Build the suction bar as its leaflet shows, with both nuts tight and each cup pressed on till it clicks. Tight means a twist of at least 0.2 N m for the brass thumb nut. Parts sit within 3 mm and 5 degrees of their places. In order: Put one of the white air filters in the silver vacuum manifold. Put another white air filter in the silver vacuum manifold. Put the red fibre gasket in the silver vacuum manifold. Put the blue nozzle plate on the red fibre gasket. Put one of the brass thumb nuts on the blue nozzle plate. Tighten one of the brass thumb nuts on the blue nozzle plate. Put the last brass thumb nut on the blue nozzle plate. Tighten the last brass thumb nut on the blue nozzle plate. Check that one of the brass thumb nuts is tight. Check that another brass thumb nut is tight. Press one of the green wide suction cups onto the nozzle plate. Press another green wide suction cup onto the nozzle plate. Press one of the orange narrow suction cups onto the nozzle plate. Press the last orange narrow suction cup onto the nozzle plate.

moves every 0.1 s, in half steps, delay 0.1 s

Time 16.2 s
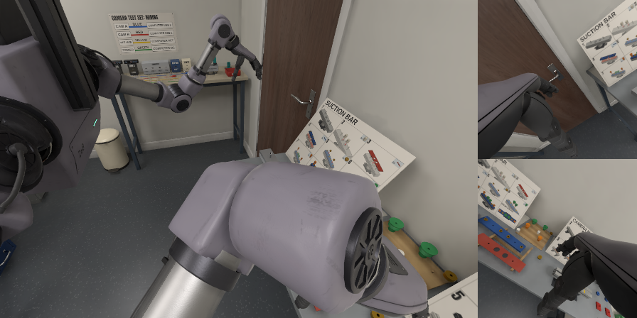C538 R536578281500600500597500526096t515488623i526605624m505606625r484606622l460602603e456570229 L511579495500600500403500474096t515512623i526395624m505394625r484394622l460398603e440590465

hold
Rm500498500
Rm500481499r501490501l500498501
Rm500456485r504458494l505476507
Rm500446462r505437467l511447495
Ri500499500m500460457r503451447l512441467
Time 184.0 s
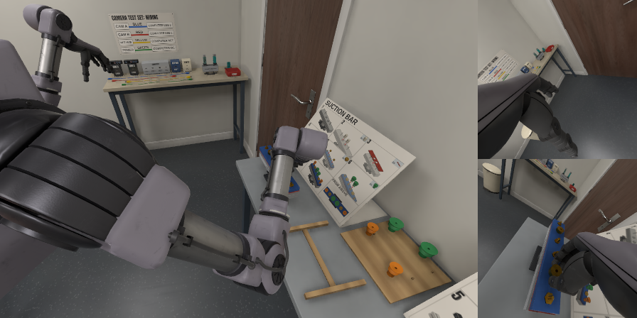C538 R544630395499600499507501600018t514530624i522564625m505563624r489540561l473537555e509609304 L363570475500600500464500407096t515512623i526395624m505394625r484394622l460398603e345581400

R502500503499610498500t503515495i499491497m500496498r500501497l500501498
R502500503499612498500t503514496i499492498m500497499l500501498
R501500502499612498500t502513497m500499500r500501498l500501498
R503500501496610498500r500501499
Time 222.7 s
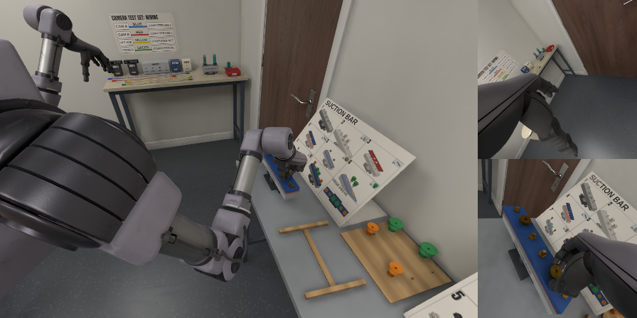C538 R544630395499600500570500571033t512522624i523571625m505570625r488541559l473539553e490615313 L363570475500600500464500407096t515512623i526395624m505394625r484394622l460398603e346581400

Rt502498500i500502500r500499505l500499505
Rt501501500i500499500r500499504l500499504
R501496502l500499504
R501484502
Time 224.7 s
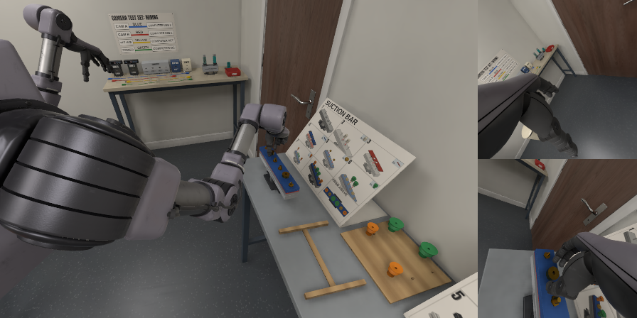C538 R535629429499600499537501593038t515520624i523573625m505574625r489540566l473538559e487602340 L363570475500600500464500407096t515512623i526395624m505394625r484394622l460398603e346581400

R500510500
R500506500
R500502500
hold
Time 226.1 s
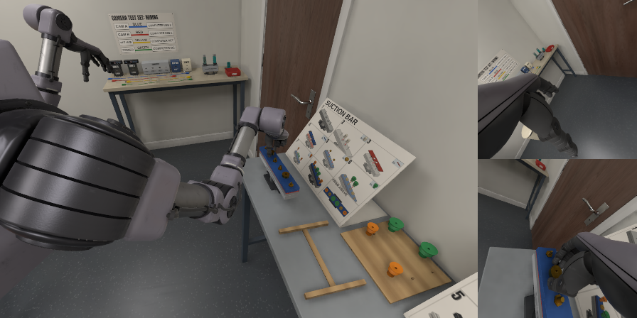C538 R535630429500600500536500593027t515525624i522567625m505568625r489540566l473537560e487603339 L363570475500600500464500407096t515512623i526395624m505394625r484394622l460398603e346581400

Rt500504500i500498500m500497500
Rt502518495i500493497m500495497r500500498l500500498
Rt503530490i499488495m500489494r500500497l500500497
Rt504533487i499484494m500486493r500500497
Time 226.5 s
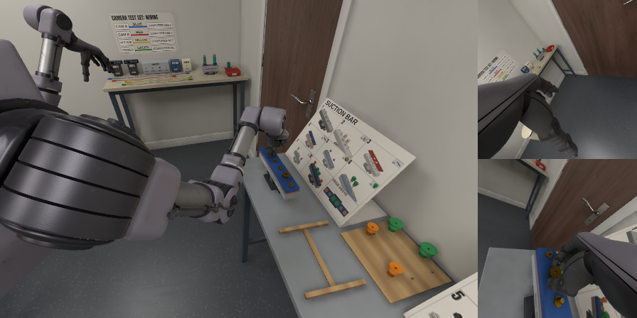C538 R535630429500600500536500593019t515529624i522563625m505563624r489540565l473537558e487603339 L363570475500600500464500407096t515512623i526395624m505394625r484394622l460398603e346581400

R501498502500506500500r500500497l500500498
R501498502500536500500t504532487i499483494m500485493r500500497l500500498
R501498502500562500500r500500497l500500498
R501498502500546500500r500500497l500500498
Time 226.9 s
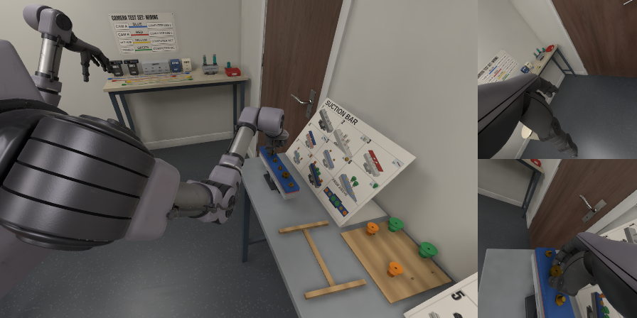C538 R534630429500600500552500585017t512530624i522562625m505562624r489540561l473537555e483603341 L363570475500600500464500407096t515512623i526395624m505394625r484394622l460398603e346581400

hold
Rt511532486r500501497l500501498
hold
R503498501500506500500
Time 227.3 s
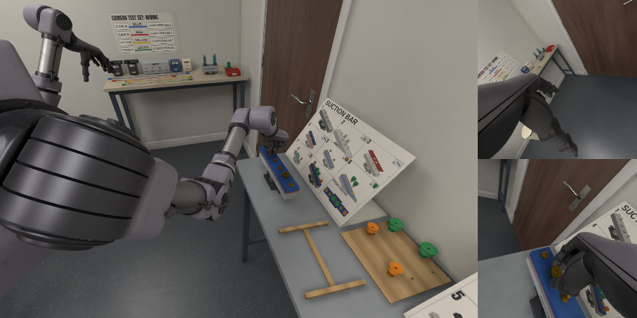C538 R534630429499600500563500578017t510530624i522562625m505562624r488541557l473538553e482602342 L363570475500600500464500407096t515512623i526395624m505394625r484394622l460398603e346581400

R503498501500528500500t511532486r500501499l500501498
R501498502500548500500
R499498503500536500500
hold
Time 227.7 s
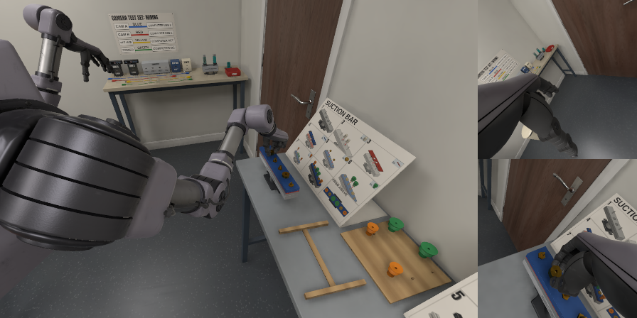C538 R535630429499600500578500562017t510530624i522562625m505562624r488542556l472539551e479601344 L363570475500600500464500407096t515512623i526395624m505394625r484394622l460398603e346581400

R501500502499504498500t513533486m500486494r500501500l500501500
hold
hold
R499498503501512502500
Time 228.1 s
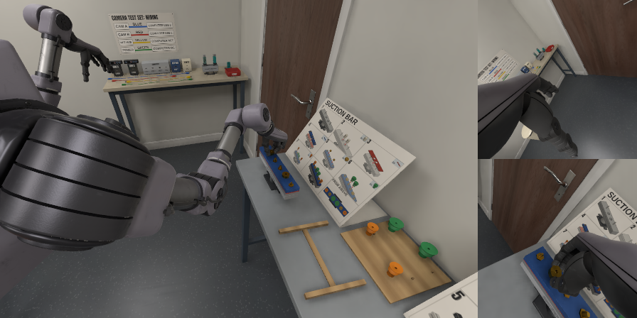C538 R535630429500600500580500560017t511530624i522562625m505562624r488543556l472540551e478601344 L363570475500600500464500407096t515512623i526395624m505394625r484394622l460398603e346581400

R499498503501522502500
R499500503500518500500t513533485
hold
hold
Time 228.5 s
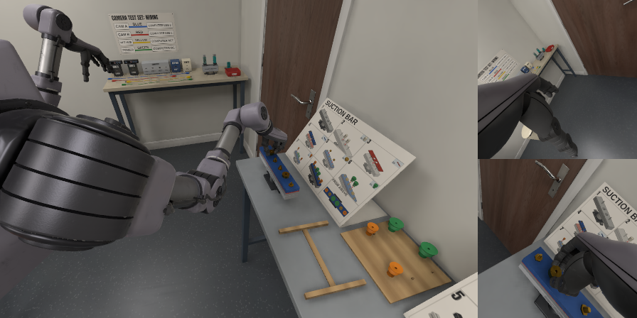C538 R535630429500600500586500552017t511530624i522562625m505562624r488543556l472540551e478600345 L363570475500600500464500407096t515512623i526395624m505394625r484394622l460398603e346581400

Rt511526491i499488496m500490496
Rt504509498i500496499m500496499
Rt500499500i500501500m500501500
hold
Rt501500500i500501500
Rt501500500i500501500m500501500
Rt501498500i500503500m500503500
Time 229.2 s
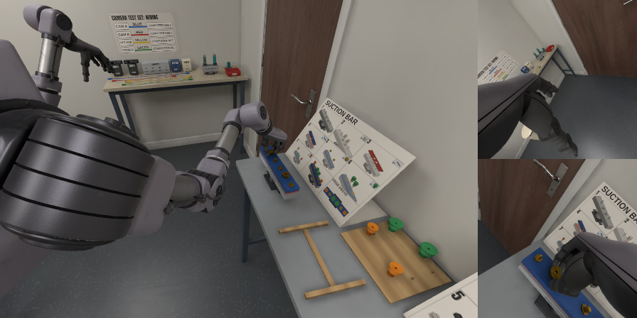C538 R535630429500600500586500551022t510526624i522564625m505563625r488543556l472540551e478600346 L363570475500600500464500407096t515512623i526395624m505394625r484394622l460398603e346581400

Rt503494500i501507500m500508500r500499503l500499502
Rt504493500i501508500m500509500r500498506l501498505
Rt503496500m500505500r500498507l501498506
Rt502499500r500499505l500499505
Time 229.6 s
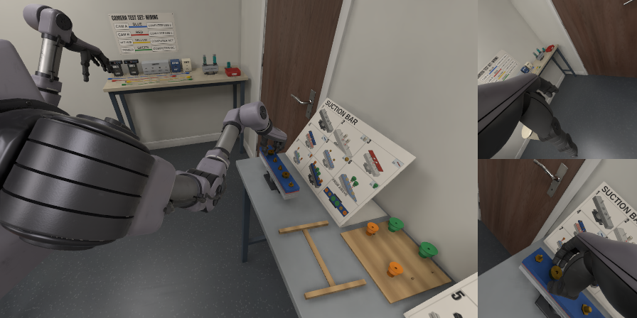C538 R535630429500600500586500551037t514520624i523572625m505572625r489541562l473538556e478600346 L363570475500600500464500407096t515512623i526395624m505394625r484394622l460398603e346581400

Rt501501500r500499504l500500503
R500496500l500500502
R500484500m500500501
R501470497500498500500
